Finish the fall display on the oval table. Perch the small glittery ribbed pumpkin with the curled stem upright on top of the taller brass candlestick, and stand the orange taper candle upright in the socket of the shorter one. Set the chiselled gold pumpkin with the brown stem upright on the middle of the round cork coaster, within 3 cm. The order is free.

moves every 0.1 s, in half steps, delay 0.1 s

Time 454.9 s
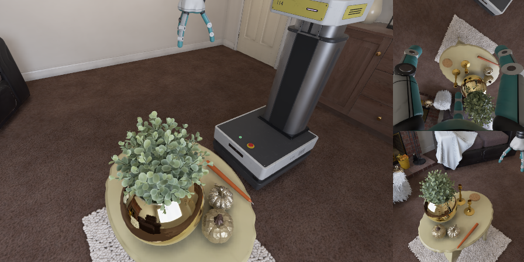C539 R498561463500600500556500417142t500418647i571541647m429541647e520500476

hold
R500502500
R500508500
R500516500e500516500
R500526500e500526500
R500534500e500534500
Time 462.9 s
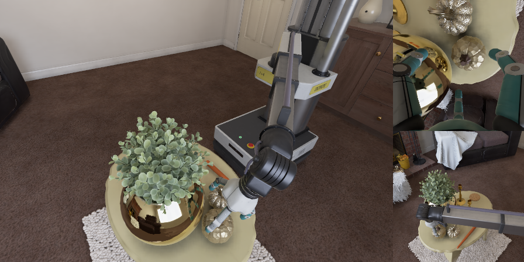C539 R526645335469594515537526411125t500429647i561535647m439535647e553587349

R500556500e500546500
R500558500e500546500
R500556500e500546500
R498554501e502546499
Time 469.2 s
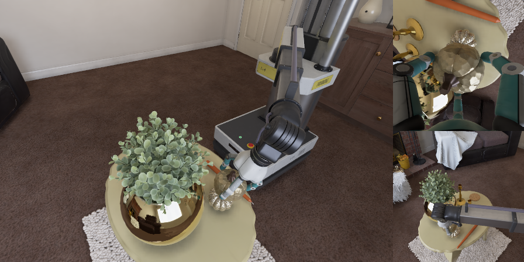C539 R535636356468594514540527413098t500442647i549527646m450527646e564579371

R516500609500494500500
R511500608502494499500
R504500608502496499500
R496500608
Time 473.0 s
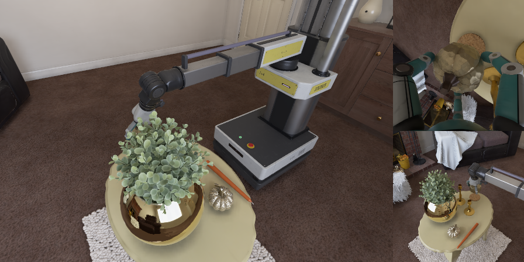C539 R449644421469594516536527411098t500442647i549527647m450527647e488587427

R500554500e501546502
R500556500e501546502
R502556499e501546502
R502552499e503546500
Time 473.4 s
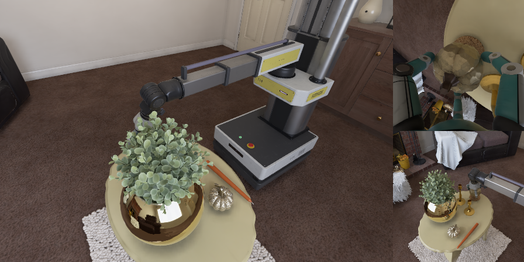C539 R449655421469594515537527411098t500442647i549527647m450527647e487597427

R501540502e509544499
R500522500e504526499
Re503508500
R500500500
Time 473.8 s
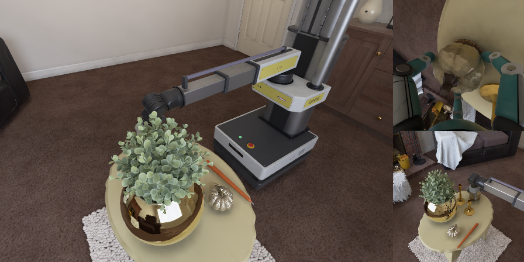C539 R449662421468593516536528411098t500441647i549526647m450526647e488605427

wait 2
Rt499507500i488495499m514495499
Rt500503500i495498500m506498500
Rt500499500i500501500m499500500
hold
Rt500499500i501500500
Rt500499500i501500500m500501500
Rt500498500i502501500m499501500
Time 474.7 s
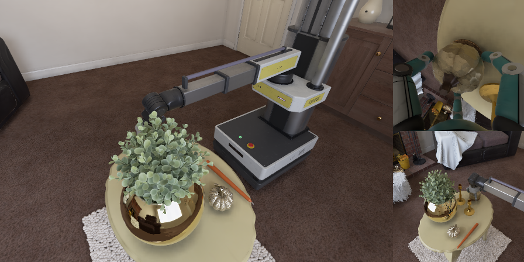C539 R449662421468593516536528411102t500439647i551527647m448527647e488605427

Rt500495500i505504500m495504500
Rt500492500i508506500m493506500
Rt500494500
Ri504503500
Ri501502500m499502500
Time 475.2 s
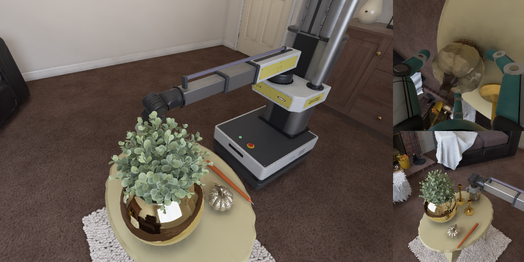C539 R449662421468593516536528411118t500432647i558532647m442532647e488605427

Rm500501500
hold
Rt500501500
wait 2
R500498500
R500488500e500488500
R500470500e500472500
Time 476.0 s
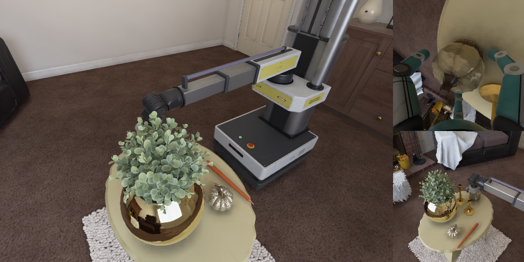C539 R449662421468593516536528411120t500432647i559534647m441534647e488605427

R500454500e503458500
R500442500e506452498
R500440500e506452498
R500442500e504454499
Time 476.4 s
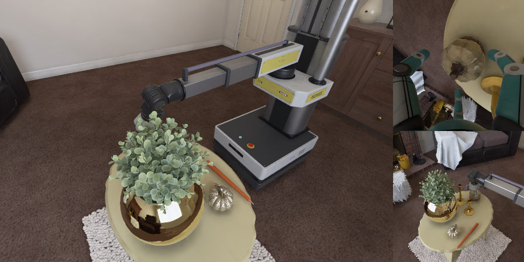C539 R449653421467593516536528411120t500432647i559534647m441534647e489597427

R500442500e503454500
R500448500e500454500
R500460500e495458503
hold
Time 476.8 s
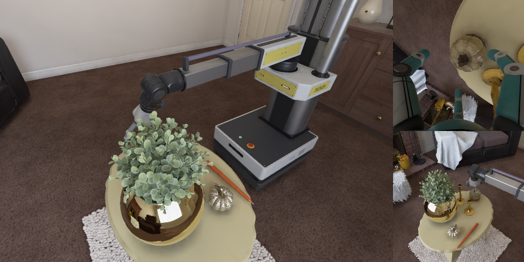C539 R449643421467593516536528411120t500432647i559534647m441534647e489587427

hold
hold
hold
hold
R524500510
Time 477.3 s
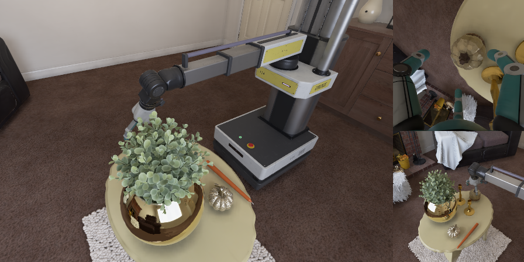C539 R449642421468593516536528411120t500432647i559534647m441534647e488584427

R551502520497500500500
R580502529496498498500
R594504531495496496500
R604504529494496495500
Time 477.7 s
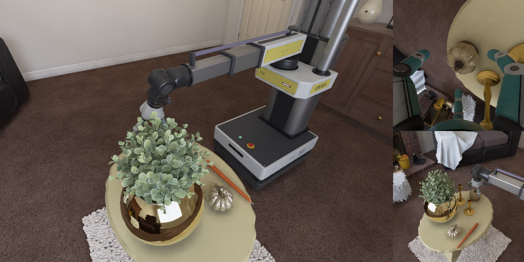C539 R458642424469594514537526411120t500432647i559534647m441534647e497584432

R605506526495496493500
R606506518495494493500
R607506509495494493500
R608504499493492493500
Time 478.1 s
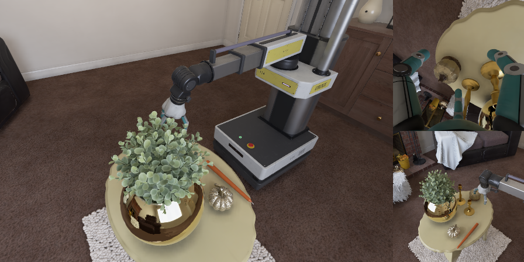C539 R480643430472595510541521411120t500432647i559534647m441534647e516584440

R604504487493490493500
R602504471494488492500
R597506457494488492500
R588506444493486490500
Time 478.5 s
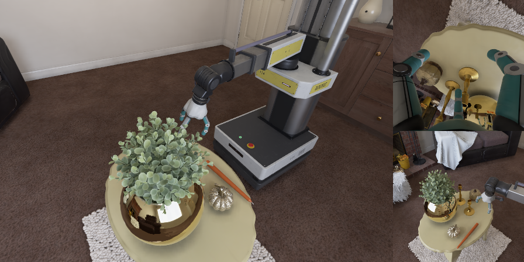C539 R502644427476597504548515413120t500432647i559534647m441534647e534584443

R579504431493486490500
R567502418493486490500
R558502409496486491500
R546502403496486491500
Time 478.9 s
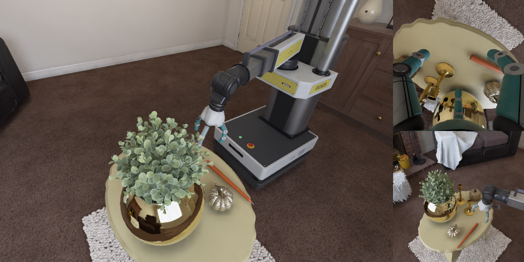C539 R519645413481598497556509418120t500432647i559534647m441534647e545584435

R537502400494488492500
R527502397494490492500
R522502393495490493500
R515502394495492493500
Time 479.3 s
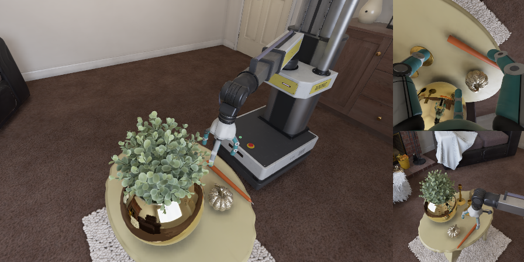C539 R527645393487599493564503423120t500432647i559534647m441534647e548584419

R510500394495492493500
R505500403498494494500
R503500412498494494500
R500500431
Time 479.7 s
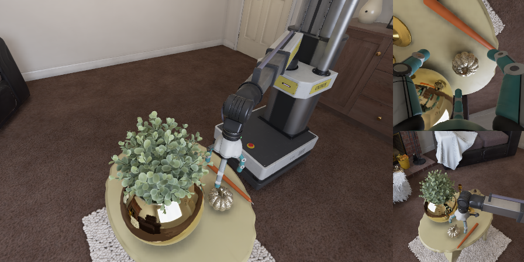C539 R530645371492599491568499427120t500432647i559534647m441534647e547584399

R498498450498498497500
R499498471
R499500488
R500500497
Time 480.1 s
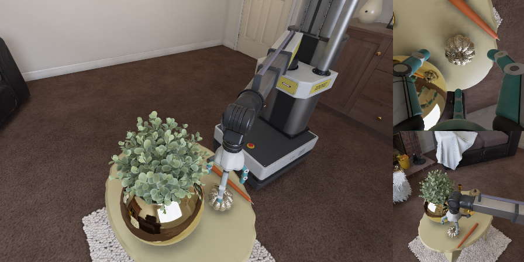C539 R530645360495599490569496428120t500432647i559534647m441534647e545584389

hold
hold
R500504500
R500516500e501516502
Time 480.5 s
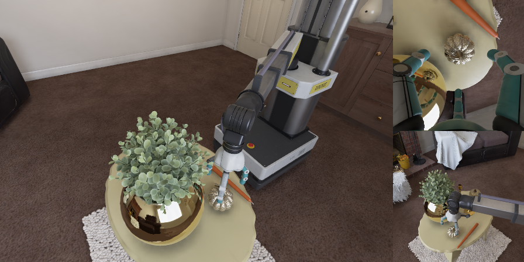C539 R530645360495599489569496428120t500432647i559534647m441534647e545584389

R500534500e501532502
R500548500e500544500
R500558500e500548500
R500562500e499548498
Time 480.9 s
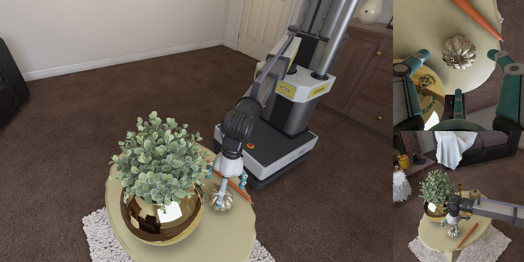C539 R530652360495599490569496428120t500432647i559534647m441534647e545590389

R500560500e500546500
R500558500498498501500e500546503
R500554500e501546504
R498542501e501542504
